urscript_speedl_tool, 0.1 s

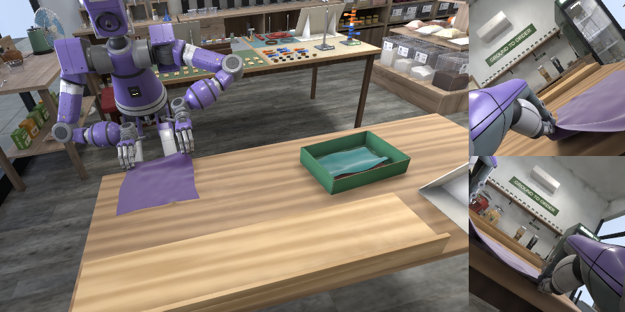R -456 642 908, 17 62 -77, 14 -78 -60, 0, tips 15 38 126, 22 51 126, 4 49 126, -13 47 122. L -239 601 930, 13 80 -59, -18 60 78, 0, tips 14 -41 125, 22 -51 126, 3 -50 125, -13 -47 122. Base. Camera 658, -4 57 82, 100 7 0

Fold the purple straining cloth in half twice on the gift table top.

speedl(in_tool([0.000, 0.000, 0.000, 0.00, 0.00, 0.00]), a=5) # right
rq_move(255) # right
set_thumb([0.004, 0.062, -0.028]) # right
set_index([-0.004, -0.031, -0.015]) # right
set_middle([0.004, -0.016, -0.012]) # right
set_ring([0.000, 0.000, 0.000]) # right
speedl(in_tool([0.000, 0.000, 0.000, 0.00, 0.00, 0.00]), a=5) # left
rq_move(255) # left
set_thumb([0.000, 0.000, 0.000]) # left
set_index([0.000, 0.000, 0.000]) # left
set_middle([0.000, 0.000, 0.000]) # left
set_ring([0.000, 0.000, 0.000]) # left
set_base([0.000, 0.000, 0.00])
